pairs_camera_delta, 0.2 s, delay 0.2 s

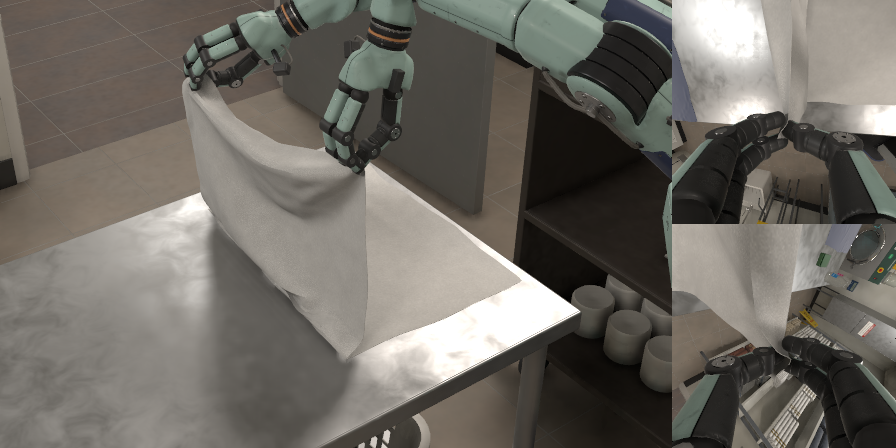R -236 -248 1906, -85 48 21, -40 -32 -86, 0, tips 0 -9 174, 15 6 173, -15 7 174. L 28 -95 1631, -24 88 40, 78 -7 62, 0, tips 0 8 174, 15 -7 174, -15 -5 173. Camera 1191, 0 -82 -57

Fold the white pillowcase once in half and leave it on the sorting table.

R: position x=+16 y=+5 z=+15 rotation rx=+0.0 ry=+2.2 rz=-4.7 thumb thumb_x=+0 thumb_y=+9 thumb_z=-4 index index_x=+0 index_y=-8 index_z=-4 middle middle_x=+0 middle_y=-10 middle_z=-5 | L: position x=+10 y=+6 z=+8 thumb thumb_x=+0 thumb_y=-9 thumb_z=-3 index index_x=+0 index_y=+9 index_z=-4 middle middle_x=+0 middle_y=+7 middle_z=-3
